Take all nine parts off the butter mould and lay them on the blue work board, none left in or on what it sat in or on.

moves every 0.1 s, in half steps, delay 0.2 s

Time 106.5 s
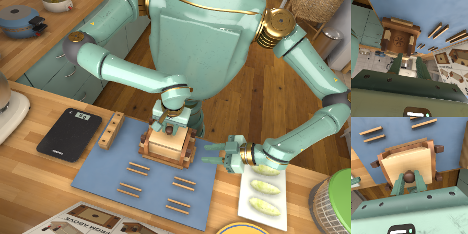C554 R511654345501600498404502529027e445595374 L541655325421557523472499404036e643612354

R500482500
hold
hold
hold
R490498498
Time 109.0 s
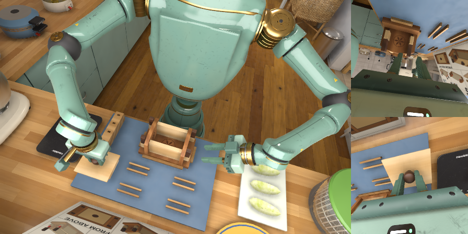C554 R451667319502600498404502529027e427606388 L541655325421557522472499404036e643612354

R502528502
R502520500
R500514500
R502506500
R502504502
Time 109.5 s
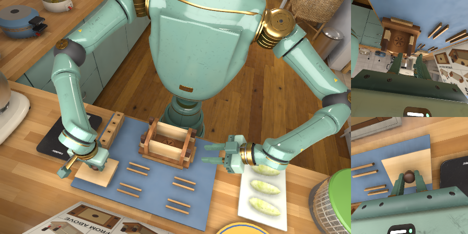C554 R449677319501600498404502529027e429611388 L541655325421557522472499404036e643612354

hold
hold
R500506502500500500514
R500506502500500500511
hold
R502498500
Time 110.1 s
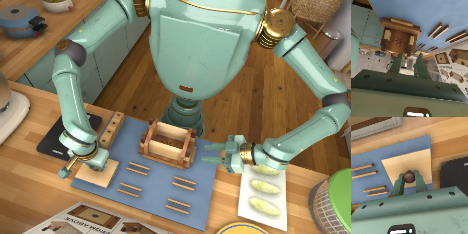C554 R449678318501600498404502529031e429611388 L541655325421557522472499404036e643612354

hold
hold
hold
R500492500
R500482500
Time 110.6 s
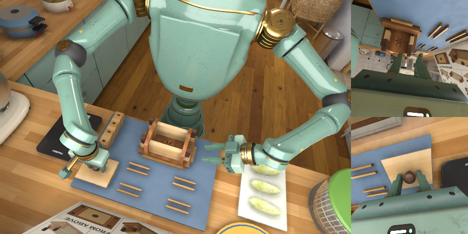C554 R449678318501600498404502529038e429612388 L541655325421557522472499404036e643612354

R500468500
R500460500
R502456502502504498500
R504456506504508494500
R508466510506516490500
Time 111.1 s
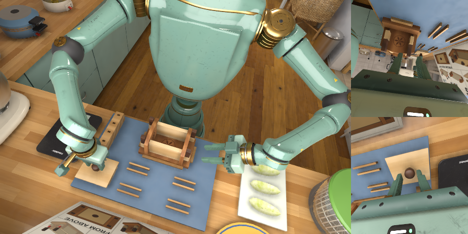C554 R450671318501600498404502529038e428609388 L541655325421557522472499404036e643612354

R509476514509522486500
R513484515511526482500
R513486517511526480500
R515486517511528482500
R515486517511530480500
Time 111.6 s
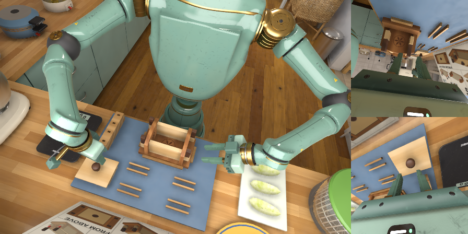C554 R452664321513599503412510546038e426605388 L541655325421557523472499404036e643612354

R515486517511530480500
R515486517511528480500
R515486517509528482500
R515486515509528482500
R515484515511528480500
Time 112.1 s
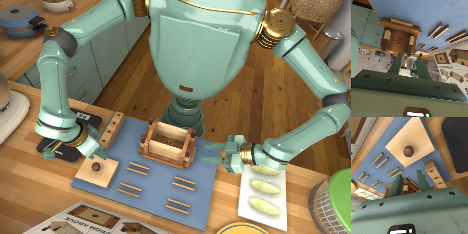C554 R456661326532595506430519569038e423604391 L541655325421557523472499404036e643612354

R515484515511528480500
R513486515511528480500
R515488515511528482500
R519490517511528482500
R525494521509528480500 L500500502
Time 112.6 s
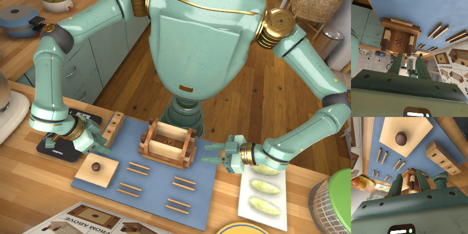C554 R460657330549587504455521587038e418604396 L541655325421557523472499404036e643612354

R527498523509528480500 L496502502
R527500523511530480500 L492506504
R527500523511528480500 L484512505
R529500521511528480500 L476516509
R529502521511528480500 L470518511
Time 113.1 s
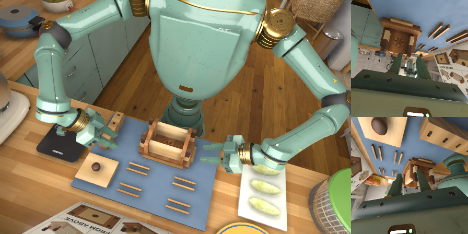C554 R467657335563578497483518597038e413607405 L540656326421557523472499404036e643613354

R527502523509530480500 L470520511
R527500523509530480500 L472520511
R529500521511528480500 L476518509
R527502519511526482500 L480514507
R523502519509524484500 L486510505
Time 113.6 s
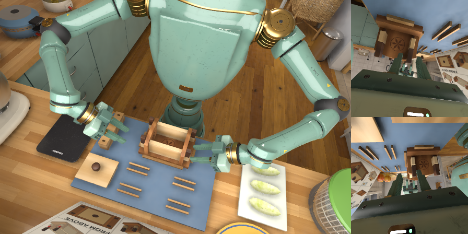C554 R475657341573566485512509599038e409611415 L532661328421557523472499404036e638616351

R515500515505518486500 L492504504
R510500508504512490500 L496502502
R506500504502506496500 L498500500
hold
hold
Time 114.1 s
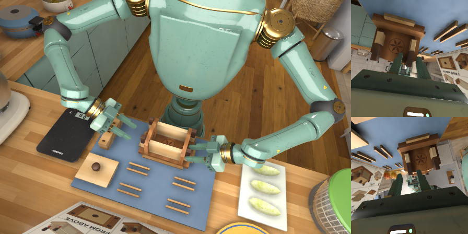C554 R479658345577559476530500595038e407613422 L529663329421557523472499404036e635618350

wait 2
R506502500 L500500500500500500464
R510508498
R518514495
R524518493
R528518493
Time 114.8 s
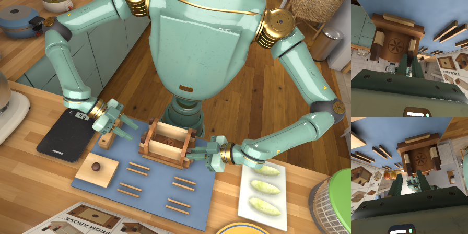C554 R481659345577559475530501595038e407613421 L529664329421557523472499404013e635618350

R526518493
R520514495
R514510497
R508506498
R506502500
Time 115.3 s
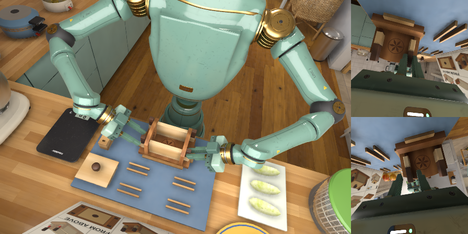C554 R487664343577559475530501595038e410617417 L529664329421557523472499404013e635618350

hold
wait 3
L500498500
L500496500
L500492500
L500490502
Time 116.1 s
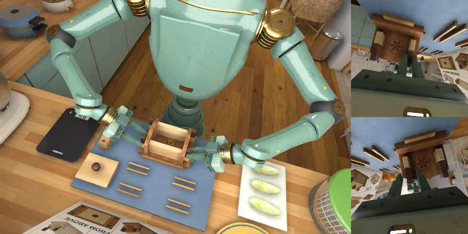C554 R488664342577559475530501595038e411617416 L529663329421557523472499404013e635618350

L500490502
L500490500
L502488500
L502488500
L500488500
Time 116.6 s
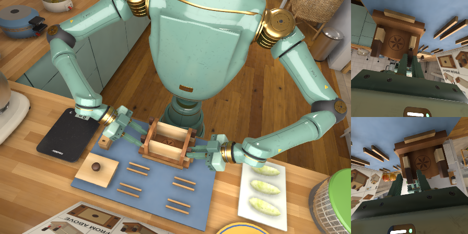C554 R488664342577559475530501595038e411617416 L529661329421557523472499404013e635617350

L500490502
L500494502
L500496502
hold
L500498500
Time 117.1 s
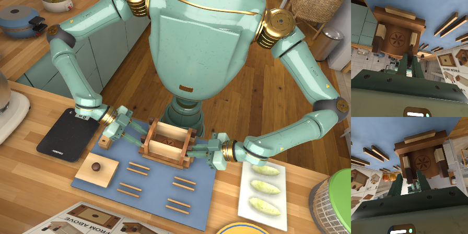C554 R488664342577559475530501595038e411617416 L529659329421557522472499404013e636616350

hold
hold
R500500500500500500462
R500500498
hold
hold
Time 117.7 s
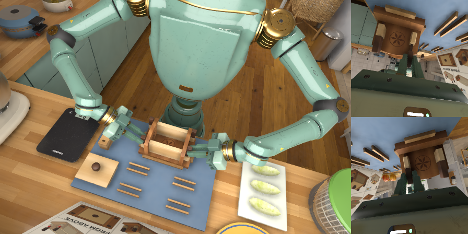C554 R488664342577559475530501595013e411617416 L529658329421557523472499404013e636616350

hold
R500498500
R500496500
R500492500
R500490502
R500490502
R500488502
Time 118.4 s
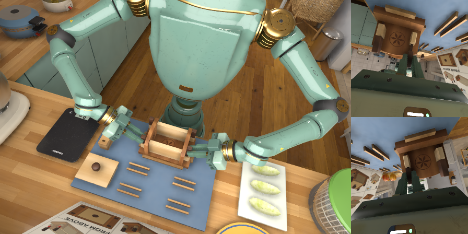C554 R488663342577559476530501595013e411617416 L529659329421557523472499404013e636616350

R500486500
R502484500 L500498502
R502480502 L500494502
R500476502 L500488502
R500476500 L500480500
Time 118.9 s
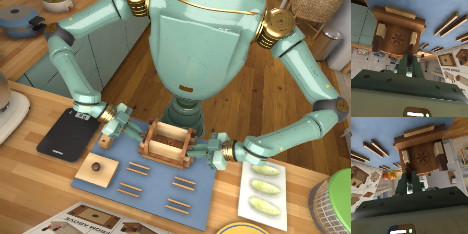C554 R488660342577559475530501595013e410615416 L529658329421557523472499404013e636616350

R500478500 L500476500
R500478500 L500476500
R500478500 L500476502
R500478500 L500476502
R500480502 L502478500
